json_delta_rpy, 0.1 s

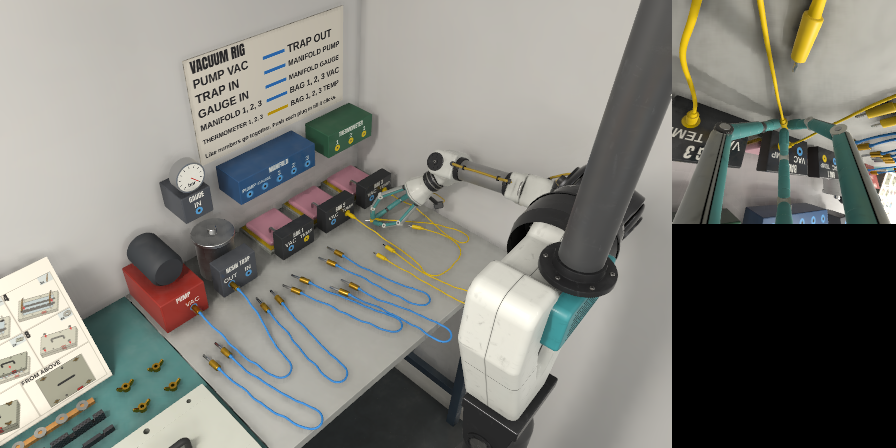R 648 -495 22, 60 36 -71, -24 93 27, 7, tips 0 -12 199, 9 7 199, -5 3 197. Base. Camera -149 555 1101, 51 -57 -64, -74 -67 0

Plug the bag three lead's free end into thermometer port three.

{"arm": {"position": {"x": -0.1, "y": -0.5, "z": 8.2}, "rotation": {"roll": 0.0, "pitch": 0.0, "yaw": -2.1}, "grip": 0.00, "thumb": {"thumb_x": 0.0, "thumb_y": -1.4, "thumb_z": -0.1}, "index": {"index_x": 0.1, "index_y": -1.0, "index_z": 0.1}}}
